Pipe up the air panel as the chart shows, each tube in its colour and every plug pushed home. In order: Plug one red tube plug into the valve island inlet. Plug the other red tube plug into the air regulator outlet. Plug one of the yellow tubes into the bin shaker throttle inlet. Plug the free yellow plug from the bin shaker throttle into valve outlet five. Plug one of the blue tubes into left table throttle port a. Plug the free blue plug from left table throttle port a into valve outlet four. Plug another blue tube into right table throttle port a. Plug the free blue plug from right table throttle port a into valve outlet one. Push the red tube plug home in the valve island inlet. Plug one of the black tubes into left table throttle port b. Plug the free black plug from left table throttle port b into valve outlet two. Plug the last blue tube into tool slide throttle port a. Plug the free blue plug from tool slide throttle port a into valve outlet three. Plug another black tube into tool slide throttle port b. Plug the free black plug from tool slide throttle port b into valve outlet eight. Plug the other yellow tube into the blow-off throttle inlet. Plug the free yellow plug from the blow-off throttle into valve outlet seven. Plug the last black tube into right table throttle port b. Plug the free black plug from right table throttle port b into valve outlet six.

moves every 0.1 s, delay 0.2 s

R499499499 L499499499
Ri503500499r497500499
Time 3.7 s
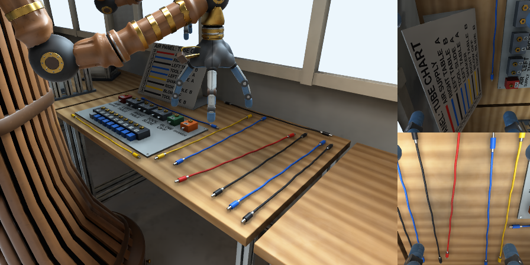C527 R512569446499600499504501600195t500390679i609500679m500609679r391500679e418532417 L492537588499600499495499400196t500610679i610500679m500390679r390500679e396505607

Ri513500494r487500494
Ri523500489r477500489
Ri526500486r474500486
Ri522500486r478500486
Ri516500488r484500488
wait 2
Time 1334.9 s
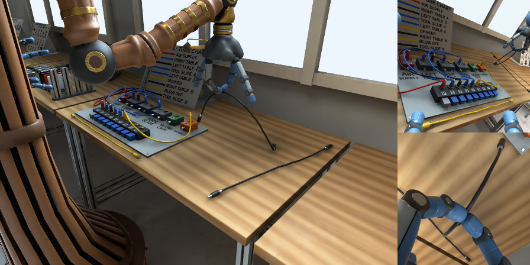C527 R521570473499600499576501565000t500491665i621500674m501509666r371500671e438535422 L337564543598498518504405468196t500610679i610500679m500391679r391500679e287495455

R500500500500515500500e500500498
R500500499500516500500e499501500
R500500500500516500500e499501501
R500499500500516500500e500500501
R501499501500516500500e500500500
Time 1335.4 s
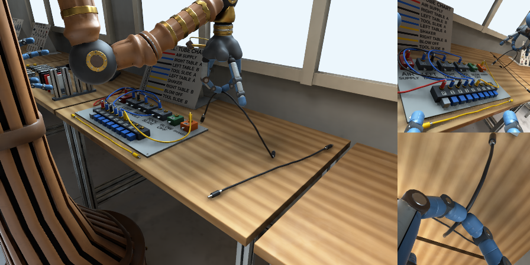C527 R521570473499600500592501540000t500491665i621500674m501509666r371500671e439535421 L337564543598498518504405468196t500610679i610500679m500391679r391500679e287495455

R501499501500515500500e501500500
R500500501500509500500
hold
hold
R500499500
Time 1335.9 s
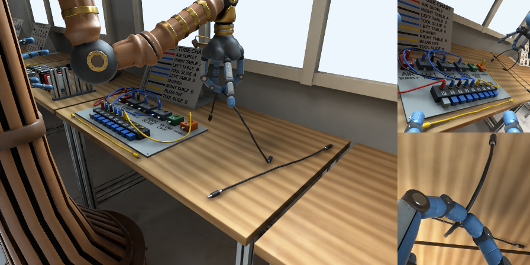C527 R521570473499600500599501514000t500491665i621500674m501509666r371500671e439535421 L337564543598498518504405468196t500610679i610500679m500391679r391500679e287495455

hold
hold
hold
hold
hold
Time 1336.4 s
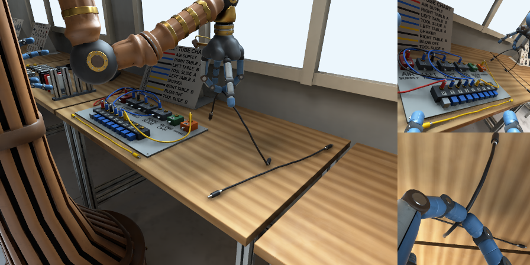C527 R521570473499600500599501514000t500491665i621500674m501509666r371500671e439535421 L337564543598498518504405468196t500610679i610500679m500391679r391500679e287495455

R500500500500507500500e501500498
R501500500500514500500e501500499
R502499501500516500500e501500501
R503499501500516500500e502500502
R503500500500516500500e502500501
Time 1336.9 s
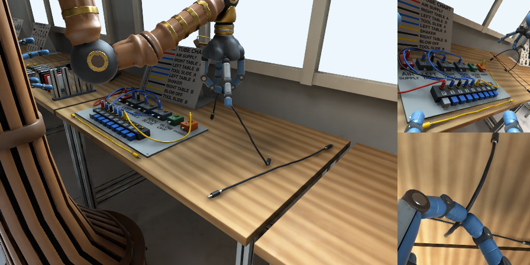C527 R522570473499600500600501504000t500491665i621500674m501509666r371500671e440535421 L337564543598498518504405468196t500610679i610500679m500391679r391500679e287495455

R503499500500516499500e502500500
R503499501500516499500e502500500
R503499501500516500500e503500501
R504499500501516500500e502500502
R504500500501515500500e501500502
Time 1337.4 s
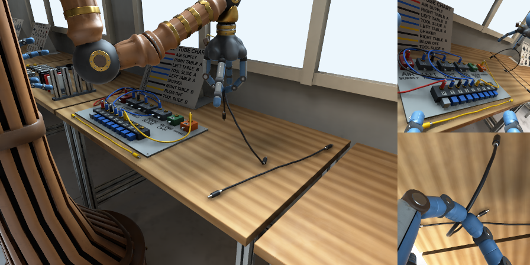C527 R523570474500600500596500473000t500491665i621500674m501509666r371500671e441535422 L337564543598498518504405468196t500610679i610500679m500391679r391500679e287495455

R504500500500515500500e502500502
R504499500500516499500e503500502
R504500500500516499500
R505500500500516500500e502500506
R506501502500516500500
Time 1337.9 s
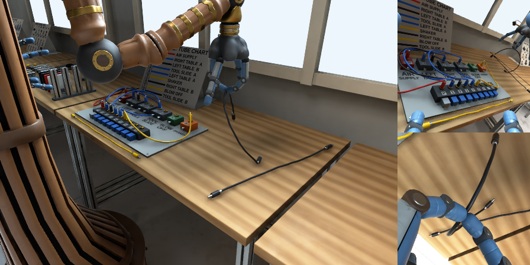C527 R526570474500600501584501446000t500491665i621500674m501509666r371500671e442535423 L337564543598498518504405468196t500610679i610500679m500391679r391500679e287495455

R508502501500516500500
R509503502500515500500
R511504502500515499500
R512504502500516499500
R512504502500516499500
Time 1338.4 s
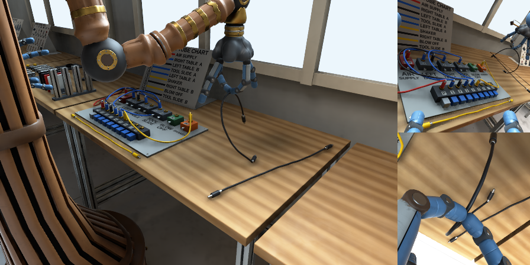C527 R530571474499600501564501423000t500491665i621500674m501509666r371500671e445535426 L337564543598498518504405468196t500610679i610500679m500391679r391500679e287495455

R512505503500516499500
R512505503500515500500
R509504502501512500500e512496492
R506503501501508499500
R503501499500504499500
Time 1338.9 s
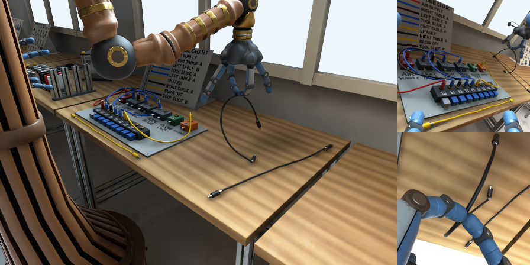C527 R537574476500600500538500407000t500491665i621500674m501509666r371500671e452533425 L337564543598498518504405468196t500610679i610500679m500391679r391500679e287495455

hold
hold
hold
hold
hold
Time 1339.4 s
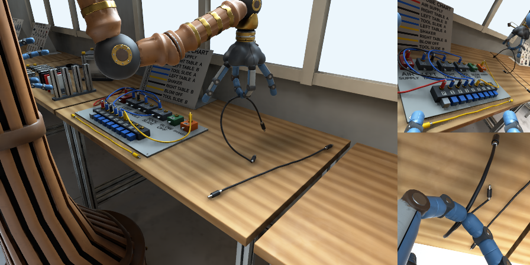C527 R539575476500600501530500405000t500491665i621500674m501509666r371500671e453532423 L337564543598498518504405468196t500610679i610500679m500391679r391500679e287495455

hold
hold
hold
hold
hold
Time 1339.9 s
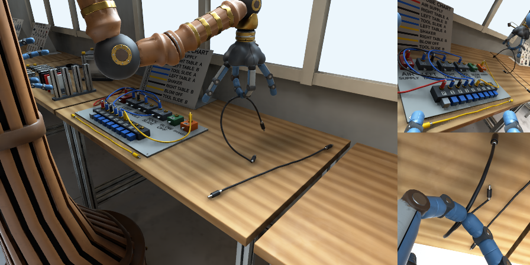C527 R539575476501600501531500405000t500491665i621500674m501509666r371500671e453532423 L337564543598498518504405468196t500610679i610500679m500391679r391500679e287495455

hold
hold
hold
hold
hold
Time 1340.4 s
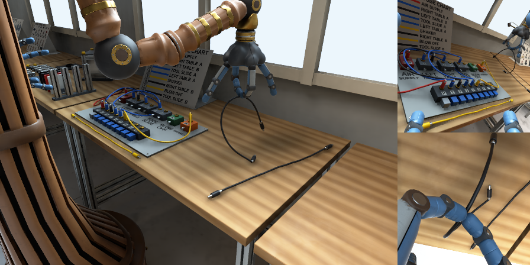C527 R539575476501600501531500405000t500491665i621500674m501509666r371500671e453532423 L337564543598498518504405468196t500610679i610500679m500391679r391500679e287495455

hold
hold
hold
hold
hold
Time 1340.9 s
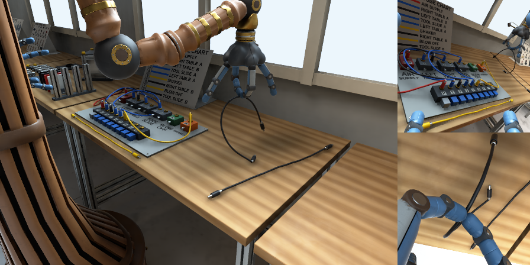C527 R539575476501600501531500405000t500491665i621500674m501509666r371500671e453532423 L337564543598498518504405468196t500610679i610500679m500391679r391500679e287495455

R503506503500501500500e507496492
R506514505500502500500e513494487
R510521506500503500500e515493488
R513525507501504500500e518492489
R514526506501504500500
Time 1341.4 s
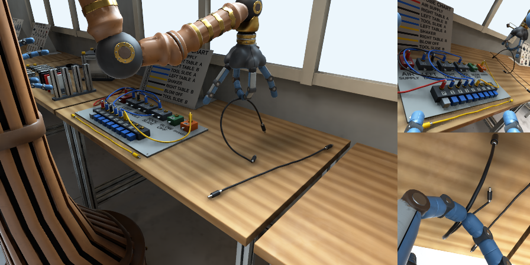C527 R540578477500600500529500404000t500491665i621500674m501509666r371500671e456531420 L337564543598498518504405468196t500610679i610500679m500391679r391500679e287495455

R513526506
R512525505501501499500
R512523503
R512523502500499499500
R512523501500498499500
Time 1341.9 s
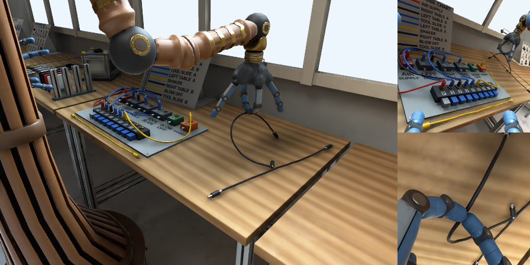C527 R547592480499600500524500403000t500491665i621500674m501509666r371500671e465527418 L337564543598498518504405468196t500610679i610500679m500391679r391500679e287495455

R511522501501498499500
R509521502e512494497
R509519502501498499500e516491494
R508519501500497499500
R507518501500496499500
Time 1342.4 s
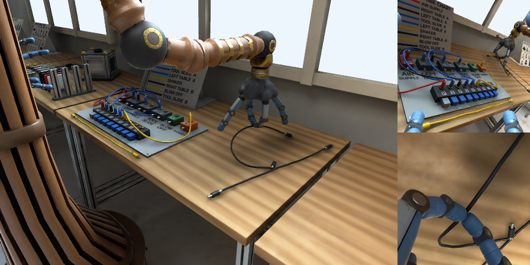C527 R554605481500600500526500403000t500491665i621500674m501509666r371500671e472524418 L337564543598498518504405468196t500610679i610500679m500391679r391500679e287495455

R505517502501495499500
R506516502501495499500
R505515503501496500500e517490498
R504510504501497500500e526481490
R503506500500498499500e528477485
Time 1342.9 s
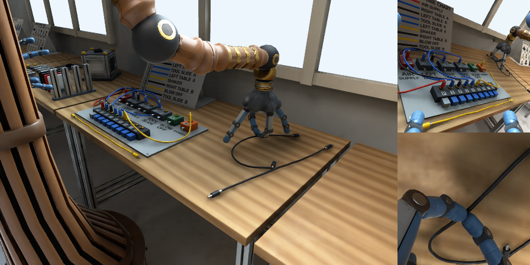C527 R558616481500600500533500406000t500491665i621500674m501509666r371500671e478521419 L337564543598498518504405468196t500610679i610500679m500391679r391500679e287495455

R501503498
Re506495494
hold
hold
hold
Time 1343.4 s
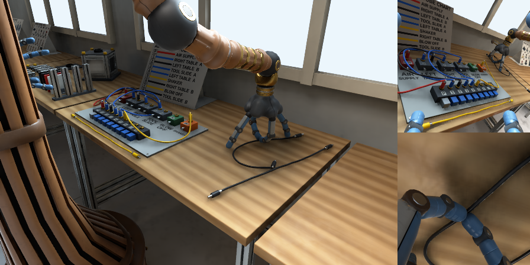C527 R559620482501600500536500407000t500491665i621500674m501509666r371500671e488514415 L337564543598498518504405468196t500610679i610500679m500391679r391500679e287495455

hold
R495499502
R491498505500501500500
R486498508500503500500
R482499510500504500500
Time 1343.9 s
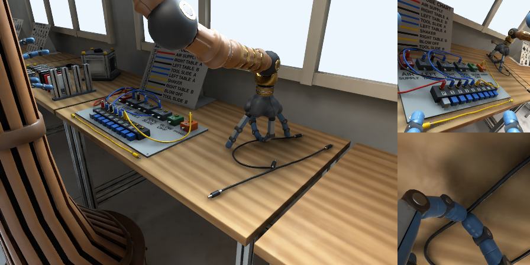C527 R559619482501600501536500407000t500492665i621500674m501509666r371500671e488514414 L337564543598498518504405468196t500610679i610500679m500391679r391500679e287495455

R479500511500504500500
R480499511500503500500
R482499511500503500500
R482499511500504500500
R482499511499504501500
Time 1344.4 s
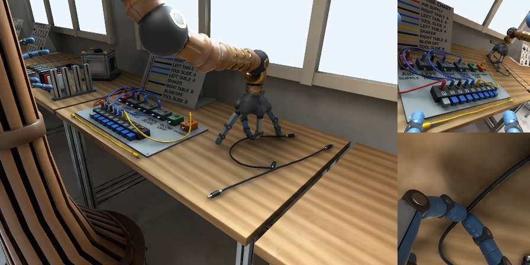C527 R550619487501600501530501405000t500492665i621500674m501509666r371500671e482517414 L337564543598498518504405468196t500610679i610500679m500391679r391500679e287495455

R482500511499503501500
R486500509500502500500
R490500506500502500500
R494500503
hold
